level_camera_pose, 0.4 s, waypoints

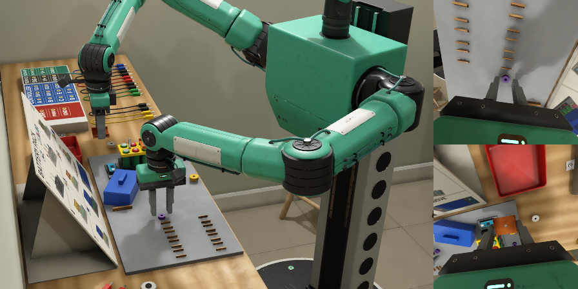R -294 806 1608, 0 100 0, -25 0 97, 48. L -108 880 1336, 0 100 0, -95 0 -31, 28. Camera 1767, 1 46 89, 100 -3 0
R426702652500600500475500597048 L473720584500600500405500469028

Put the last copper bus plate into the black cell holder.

R438695646500600500476500597044
